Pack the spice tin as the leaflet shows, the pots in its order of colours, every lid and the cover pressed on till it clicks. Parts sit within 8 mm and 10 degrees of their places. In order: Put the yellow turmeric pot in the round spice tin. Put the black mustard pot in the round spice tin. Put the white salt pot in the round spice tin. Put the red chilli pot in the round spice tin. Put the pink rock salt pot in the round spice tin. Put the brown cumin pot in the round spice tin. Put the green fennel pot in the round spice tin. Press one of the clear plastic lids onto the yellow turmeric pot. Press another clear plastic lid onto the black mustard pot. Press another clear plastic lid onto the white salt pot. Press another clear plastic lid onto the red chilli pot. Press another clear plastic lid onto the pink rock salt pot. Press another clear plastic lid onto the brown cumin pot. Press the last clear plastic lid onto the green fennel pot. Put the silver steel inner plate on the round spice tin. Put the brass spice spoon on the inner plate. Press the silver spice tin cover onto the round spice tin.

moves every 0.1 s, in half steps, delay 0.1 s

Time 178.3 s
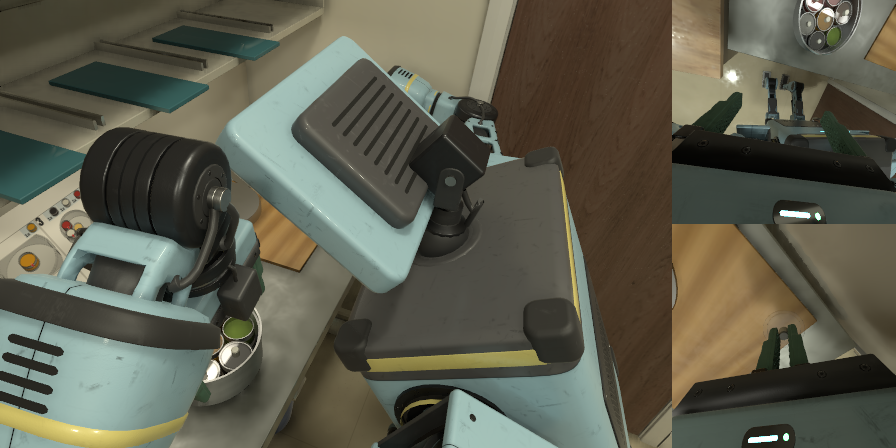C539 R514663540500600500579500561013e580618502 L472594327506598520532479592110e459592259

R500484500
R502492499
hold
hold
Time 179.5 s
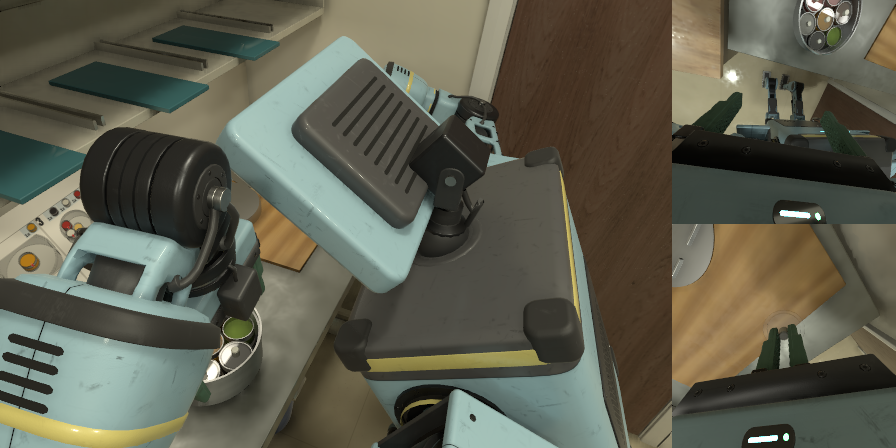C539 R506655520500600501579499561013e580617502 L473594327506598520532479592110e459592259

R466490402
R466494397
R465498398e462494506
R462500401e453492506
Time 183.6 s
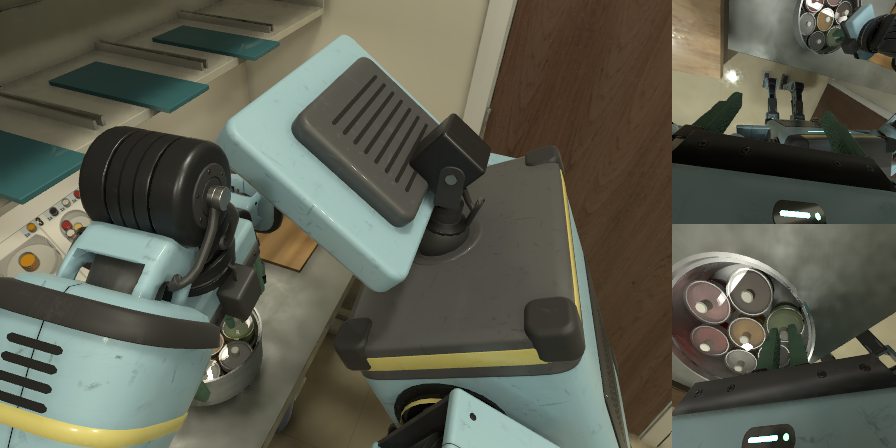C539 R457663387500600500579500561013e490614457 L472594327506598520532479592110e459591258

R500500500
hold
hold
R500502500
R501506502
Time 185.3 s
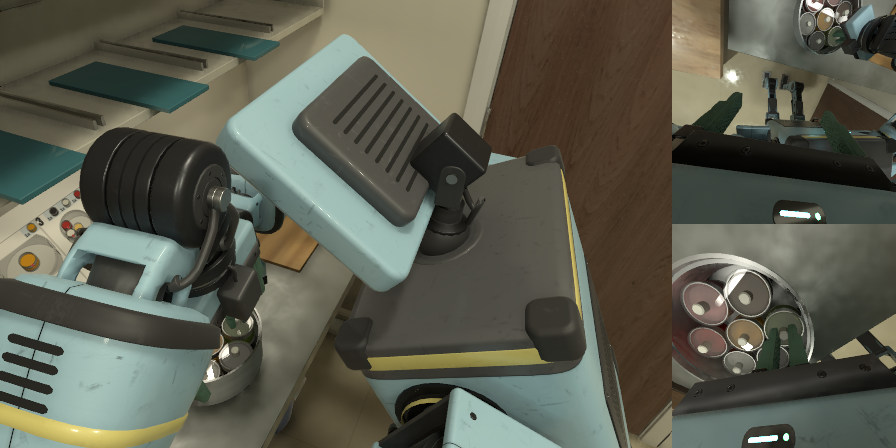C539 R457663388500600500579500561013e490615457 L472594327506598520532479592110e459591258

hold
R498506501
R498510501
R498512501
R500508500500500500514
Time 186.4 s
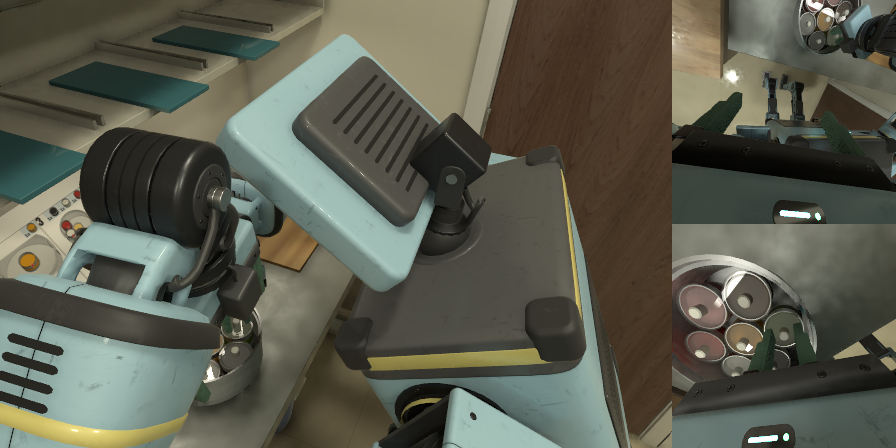C539 R457666388500600500579500561027e490616457 L472594327506598520532479592110e459591258

R499476498
R501462502
R503454507500500500507
R506458526
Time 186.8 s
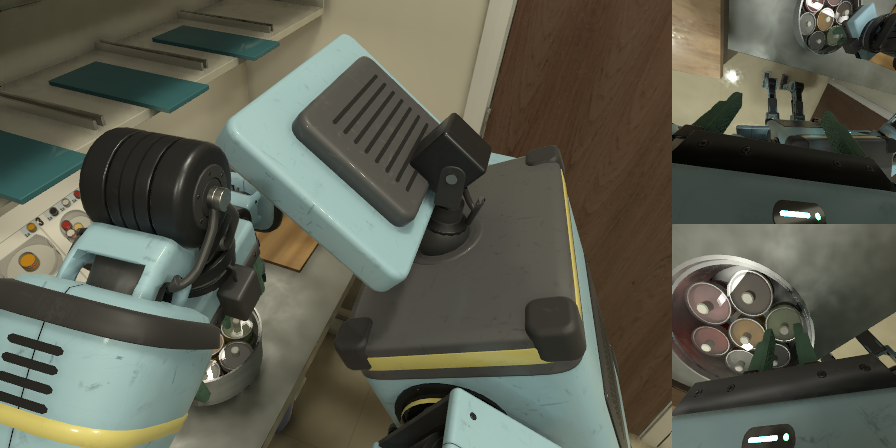C539 R457661388500600500579500561027e490614457 L472594327506598520532479592110e459591258

R508470548500502500500
R513480577500504500500e536490559
R516486597e551492575
R518492607500504500500
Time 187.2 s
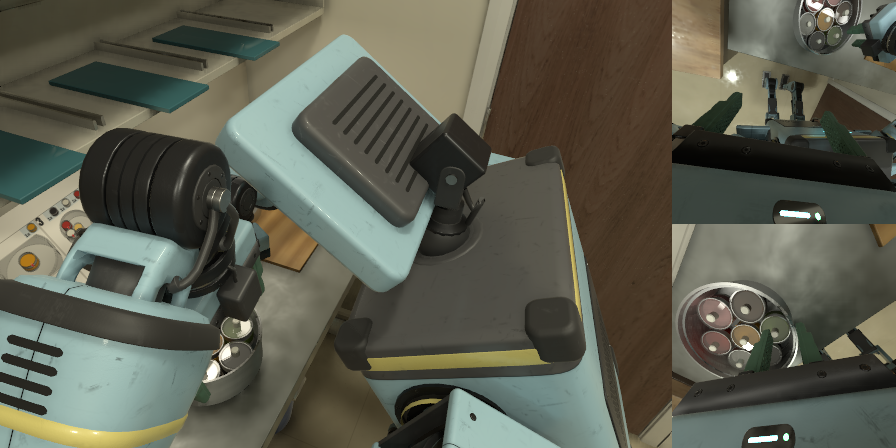C539 R459654398500600500580500560034e495611465 L472594327506598520532479592110e459592258

R519492609500504500500
R523498609501504497500
R524496606
R523496598500504500500
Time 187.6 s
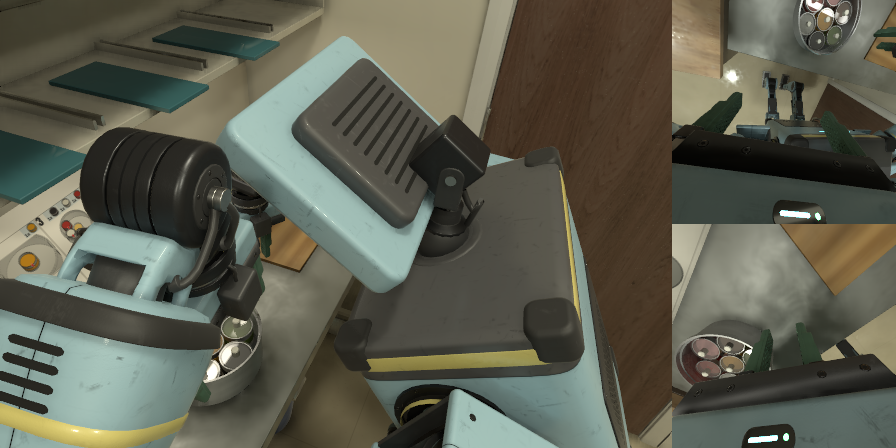C539 R463652421500600500581500558034e509612481 L472594327506598520532479592110e459592258

R518496590e565496546
R512498575502502499500e552498534
R508498559502502499500e539500523
R507500540
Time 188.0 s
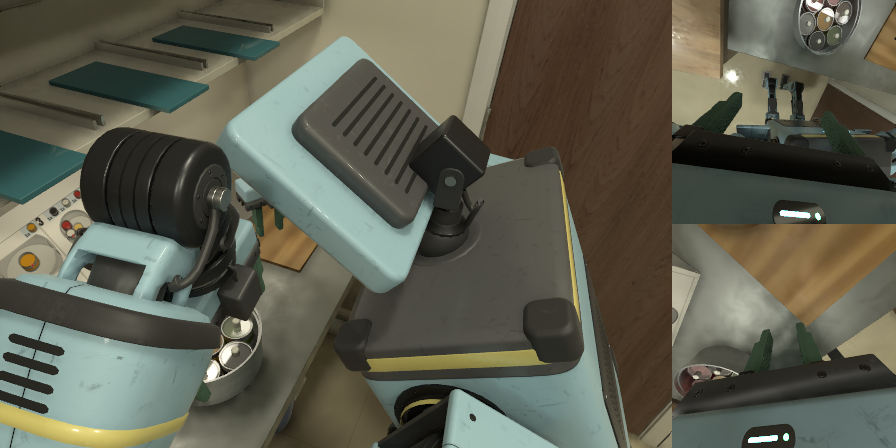C539 R467652440500600500583500556034e523612491 L473594327506598520532479592110e459592259

R504500526500502500500
R502500512
hold
hold
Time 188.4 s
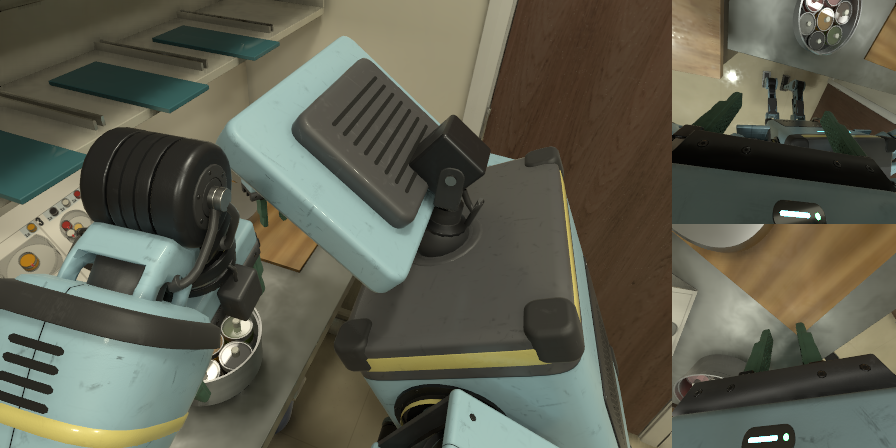C539 R468652446500600500583500555034e527613494 L473594327506598520532479592110e459592258

hold
B499499502
B495495509
B490489519
B484483529
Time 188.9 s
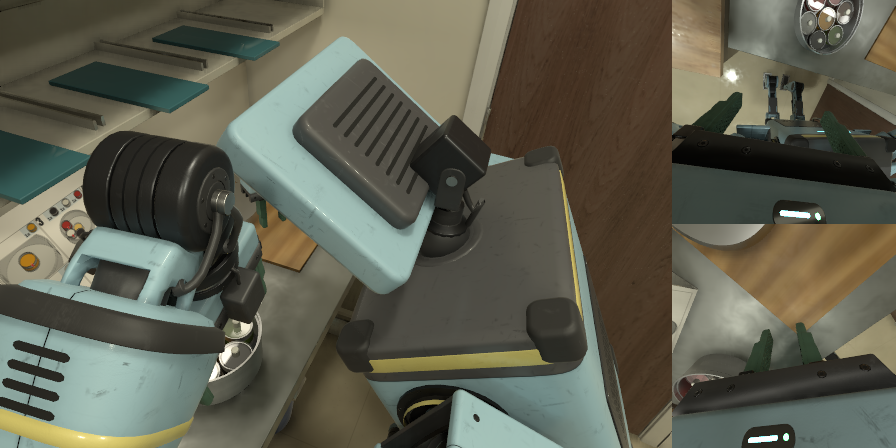C539 R468652445500600500582500558034e526613494 L475595325506598520529479593110e464592257

B480478538
B476473546
B473469553
B470466558
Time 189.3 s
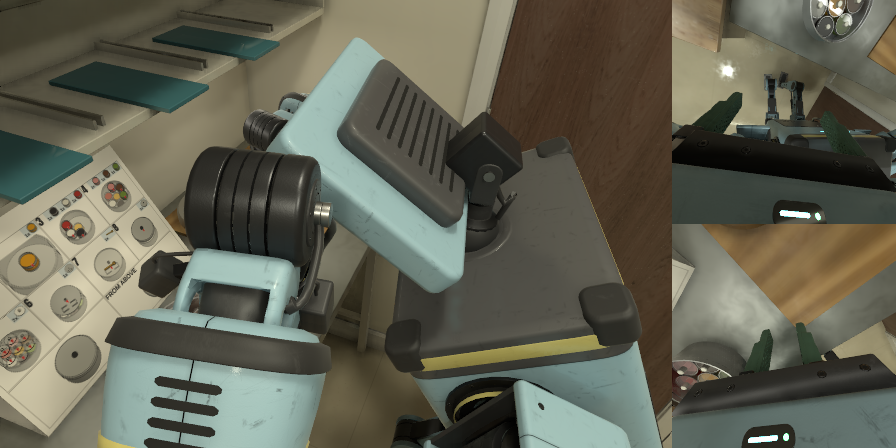C539 R469652440500600500575500566034e522613495 L490594322503598521519479596110e482592254

B468463562
B467462564
B466461565
B467462565
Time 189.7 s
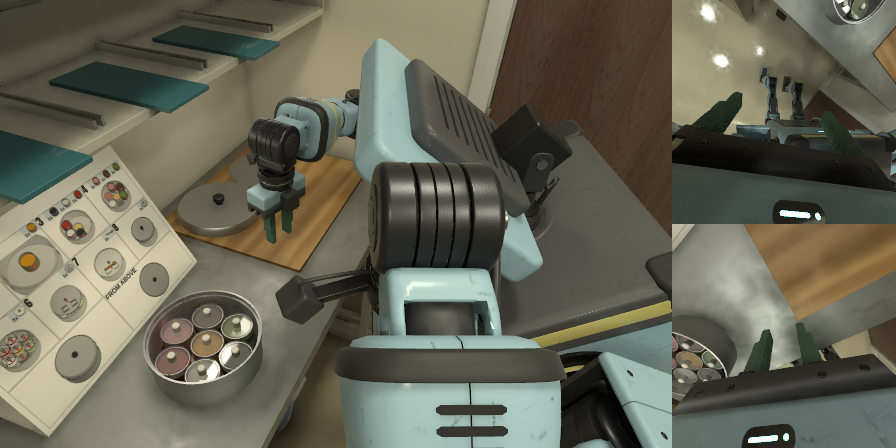C539 R473651433500600500561500579034e514613497 L515594321499598521501479598110e519592252

B468463562
B470466558
B473469553
B476473546
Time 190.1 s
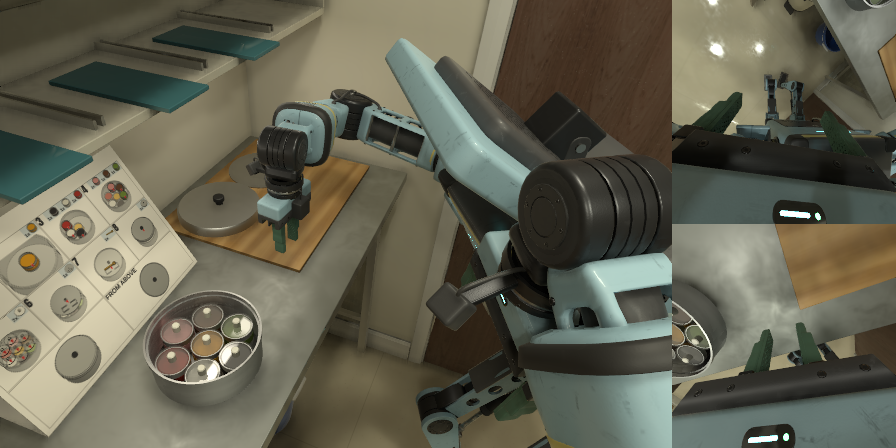C539 R477651427500600500546500589034e506613497 L539594325495598521483479596110e556592257

B480478538
B485483529
B490489520
B495495510
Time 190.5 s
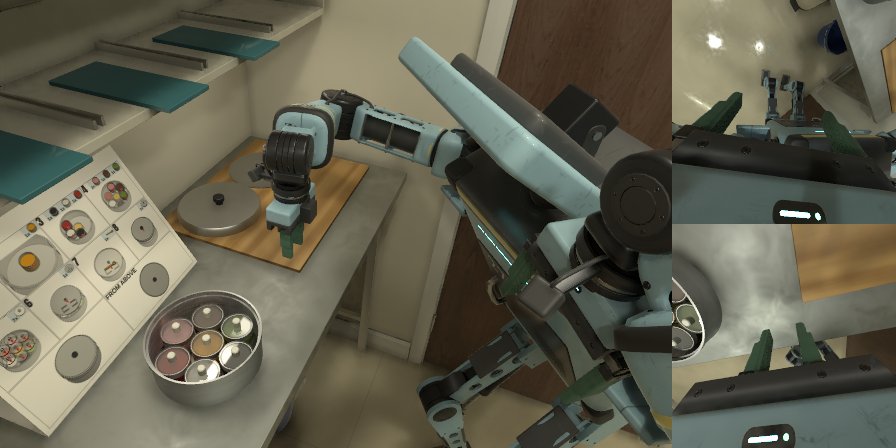C539 R480651424500600500536500593034e501613496 L553594329493598520473479594110e579591264

hold
hold
hold
hold
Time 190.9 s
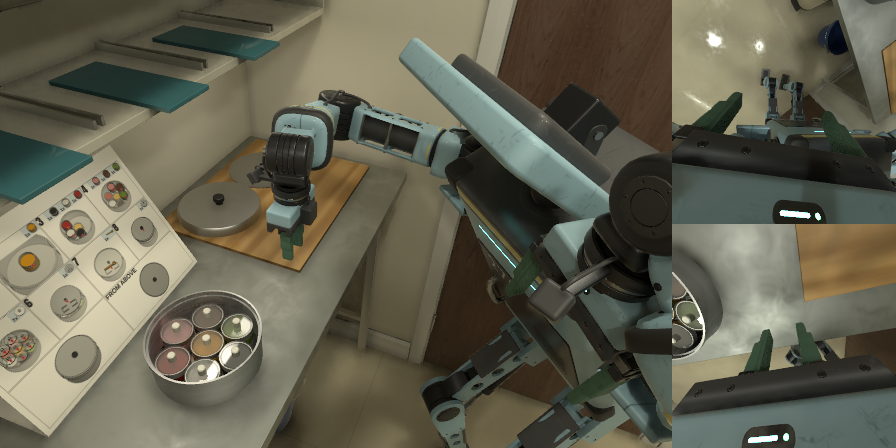C539 R480652423500600500535500594034e500613496 L553594328493598520472479594110e582591265

R495502511500502500500
R488504524500504500500
R480506544500510500500
R472508567500514500500
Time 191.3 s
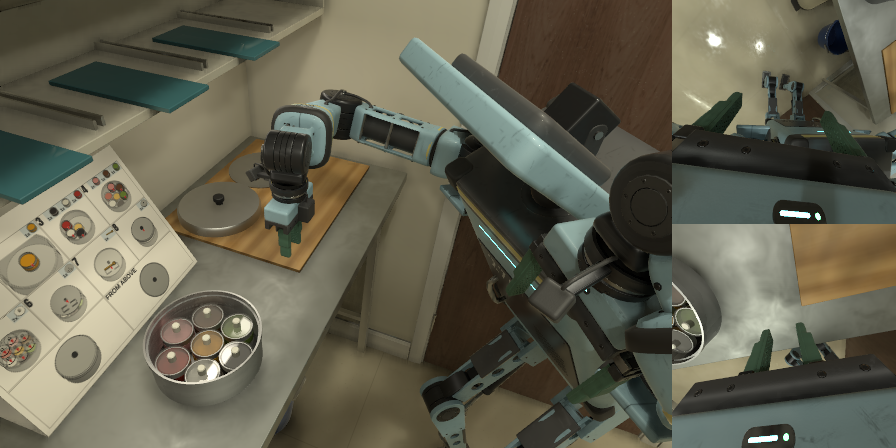C539 R478652427500600500537500593034e501613498 L554594328493598520472479594110e582591265

R469508587500516500500
R466510599500516500500
R467510605500518500500
R467510603500518500500e548502556
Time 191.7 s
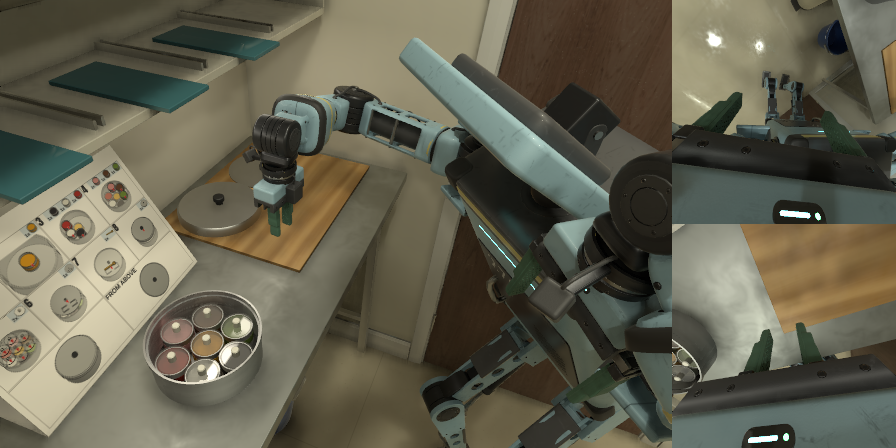C539 R471654448500600499550500587034e511616512 L554594329493598520472479594110e582592265

R469508606502516500500e547498549
R471506606502516500500
R472506608500516500500
R472506608500516500500
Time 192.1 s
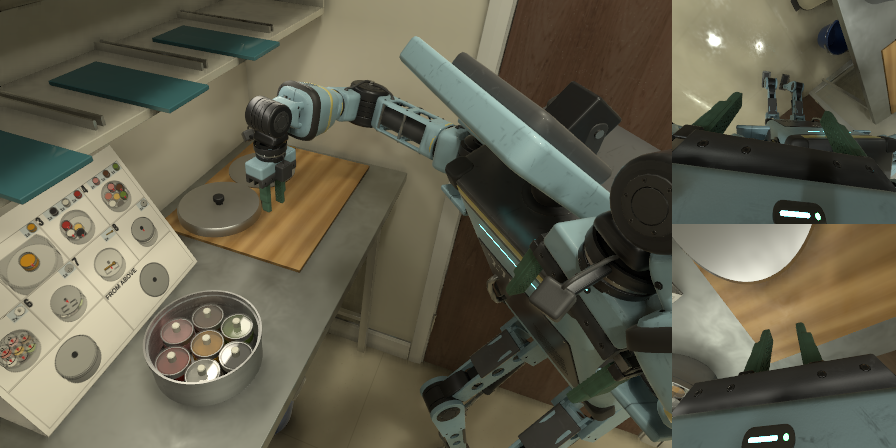C539 R465656468500600500559500581034e518616520 L554594329493598520472479594110e582591265

R472506608500516500500
R474506609502516500500
R478506608502516500500
R480506609502516500500
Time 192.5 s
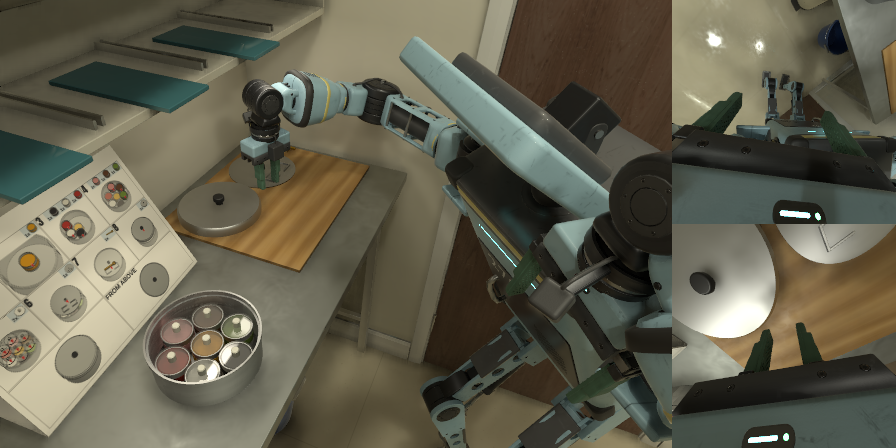C539 R459657492500600500568500573034e526617526 L554594329493598520472479594110e582591265

R478506610500516500500
R474506609500516500500
R475508605502516500500
R477512597502514500500
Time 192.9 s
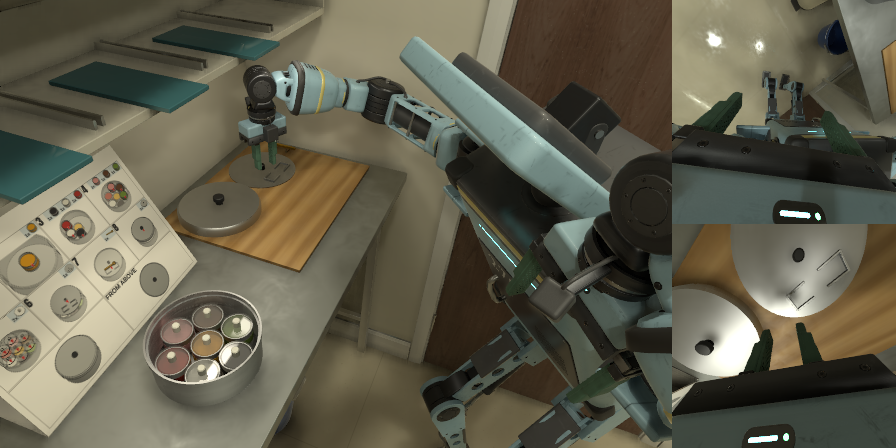C539 R455658515501600499576500565034e529618528 L554594329493598520472479594110e582591265

R480516584501514502500
R485518564501512502500e493496494 Le500502500
R490520545502508500500
R493522529502506500500
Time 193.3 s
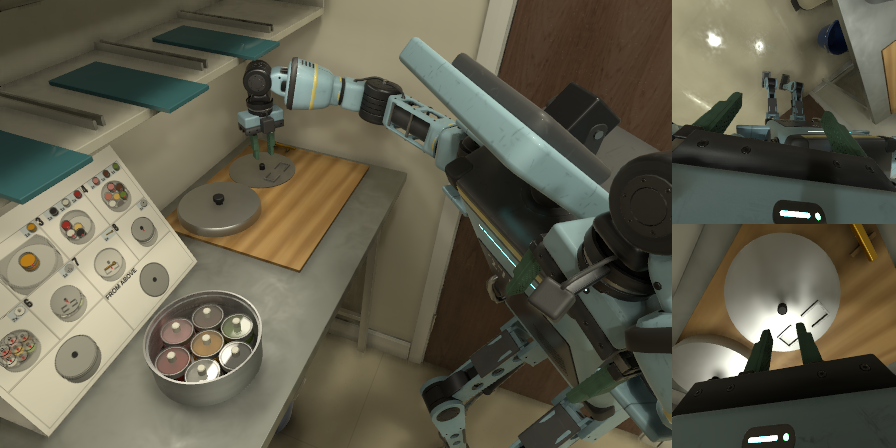C539 R451662532500600500582500557034e528618527 L554594329493598520472479594110e582591265

R496524515
R499518506
R500510502
hold
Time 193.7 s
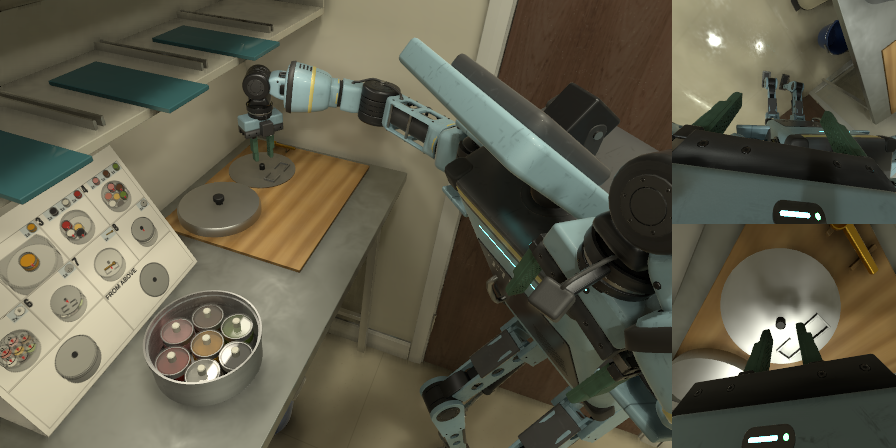C539 R451666535500600500583500556034e527618527 L554594329493598520472479594110e582591265

hold
R498500500
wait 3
R496508499
R493516496
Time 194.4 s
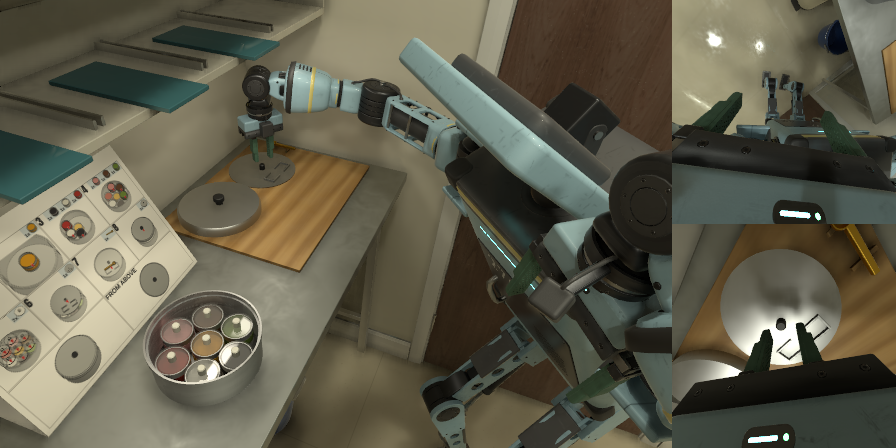C539 R450666535500600500583500556034e527618527 L554594329493598520472479594110e582591265

R493526496
R494530499
R498526500
R500518500
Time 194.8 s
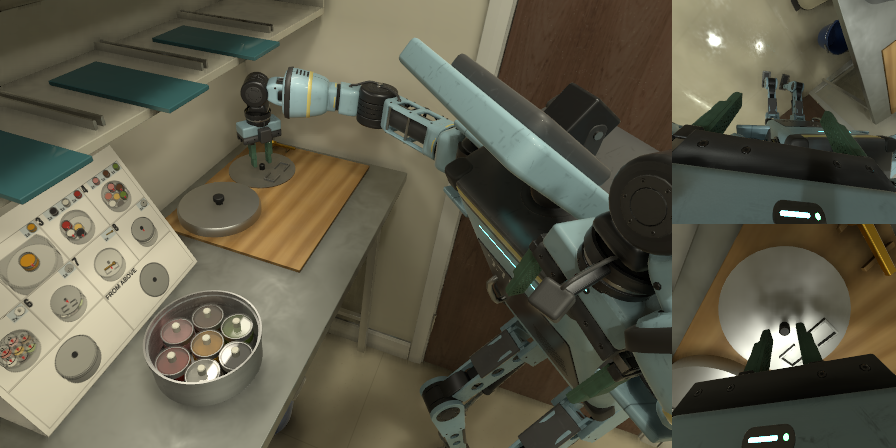C539 R449671535500600500583500556034e525620526 L554594329493598520472479594110e582591265

hold
hold
hold
R500500500498500500474
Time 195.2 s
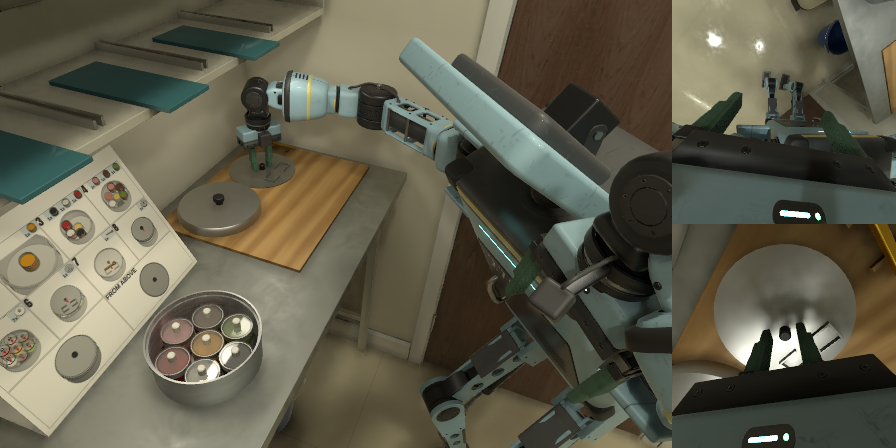C539 R449674535500600500583500556034e526620526 L554594329493598520472479594110e582591265

hold
hold
hold
hold
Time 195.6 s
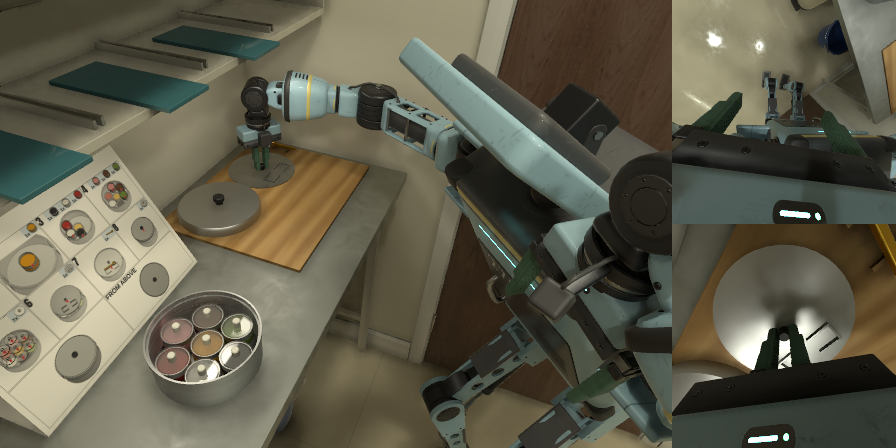C539 R449674535500600500583500556015e525620526 L554594329493598520472479594110e582591265

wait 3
R500492500
R500482500
R500466500
R502454500
R500452498
